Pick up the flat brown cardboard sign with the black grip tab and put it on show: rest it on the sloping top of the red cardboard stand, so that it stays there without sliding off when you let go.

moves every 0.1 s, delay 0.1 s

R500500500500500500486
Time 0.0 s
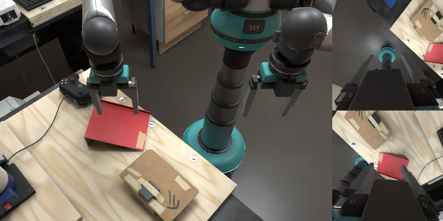C553 R467644356499600501400499499080e461579423 L555632346500600500400500499080e611598376

R502502496499501500500
R505505491499503500500
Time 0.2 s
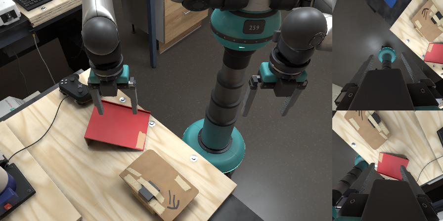C553 R467644356499600500400499499067e462579423 L555632346500600500400500499080e611598376

R509509483497507500500
R513513475495511500500
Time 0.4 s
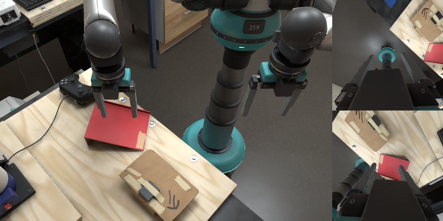C553 R469646352499600499400499504066e463578420 L555632346500600500400500499080e611598376

R514515472494514500500
R513515473493516501500
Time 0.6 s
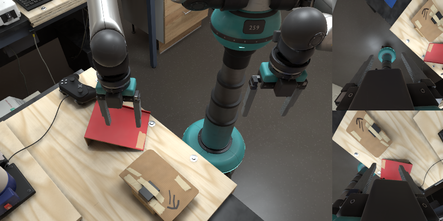C553 R472649348499600496401499511066e464578418 L555632346500600500400500499080e611598376

R512514475492516501500
R511514477492515502500
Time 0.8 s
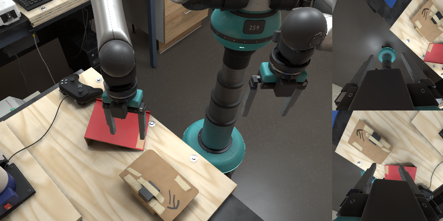C553 R475652341497599489403500526066e467577413 L555632346500600500400500499080e611598376

R509515478493515502500
R509516479493516502500
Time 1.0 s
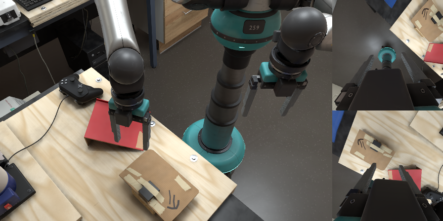C553 R477656336494599485407500537066e470577409 L555632346500600500400500499080e611598376

R509516479493516503500
R509517479493516503500
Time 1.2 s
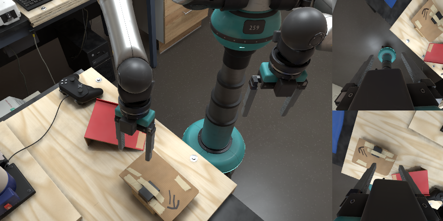C553 R478658333491598482411500545066e471577408 L555632346500600500400500499080e611598376

R509519479494516504500e514507479
R509521479494515504500e511515478
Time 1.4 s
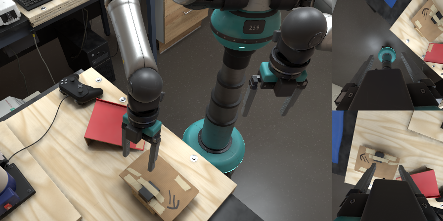C553 R480662329486597479417500555066e475577403 L555632346500600500400500499080e611598376

R509522480495513503500e513516478
R508523482496511503500e515515479
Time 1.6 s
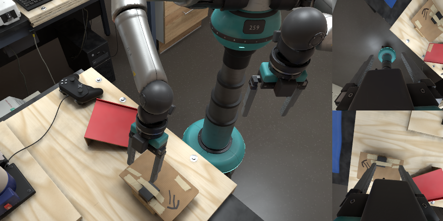C553 R483668323479595477424500566066e479581396 L555632346500600500400500499080e611598376

R507519486497507502500e510514484
R505513492e504512491
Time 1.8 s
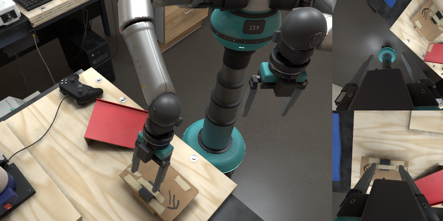C553 R485673320476594476428500570066e482585392 L555632346500600500400500499080e611598376

R501507496e500507497
hold
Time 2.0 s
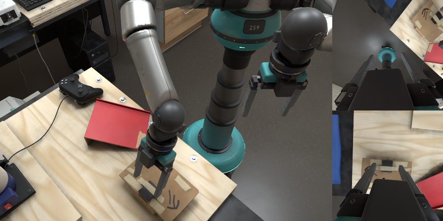C553 R485674319476594476429500570066e482586391 L555632346500600500400500499080e611598376

hold
hold
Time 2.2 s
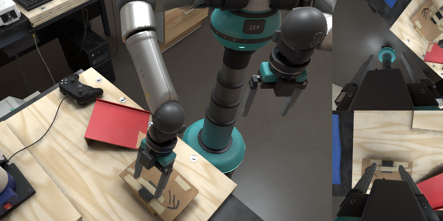C553 R485674319476594475429500570066e482586391 L555632346500600500400500499080e611598376

hold
R499505499
R497510498501499500500
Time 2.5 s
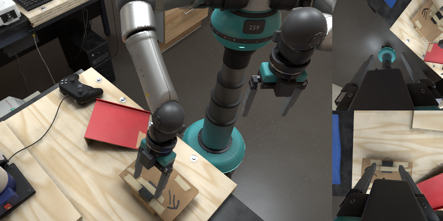C553 R485675319476594475429500570066e482587391 L555632346500600500400500499080e611598376

R497517497
R497520497501499499500
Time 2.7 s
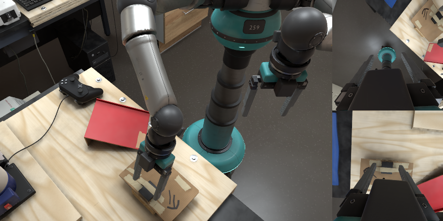C553 R484678318476594476428500569066e482589390 L555632346500600500400500499080e611598376

R498519498
R499516499501500500500e509504493
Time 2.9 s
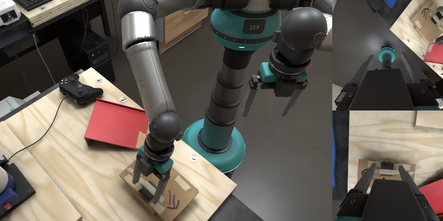C553 R483683318477595477428500569066e483592389 L555632346500600500400500499080e611598376

R499511499e512498493
R500506499e507499496
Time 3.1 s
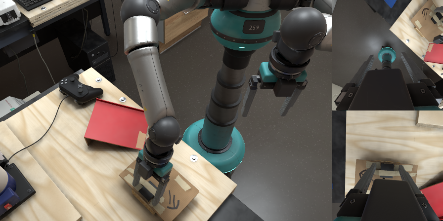C553 R483685318477595478428499569066e486592387 L555632346500600500400500499080e611598376

Re502500499
R500501501
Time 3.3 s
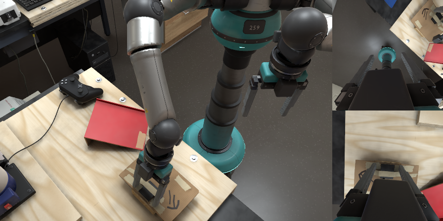C553 R483686318477595477428499569066e486592386 L555632346500600500400500499080e611598376

hold
hold
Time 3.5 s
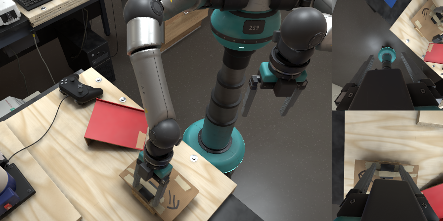C553 R483686318477595477428499569066e486592387 L555632346500600500400500499080e611598376

R499500500500500500460
R499500500500500500460
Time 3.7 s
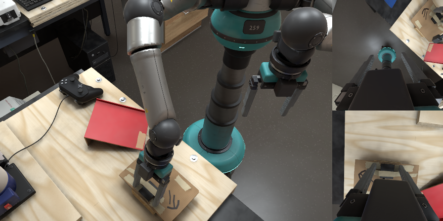C553 R483686318477595477428499569060e486592387 L555632346500600500400500499080e611598376

R500500500500500500460
R501500500500500500460
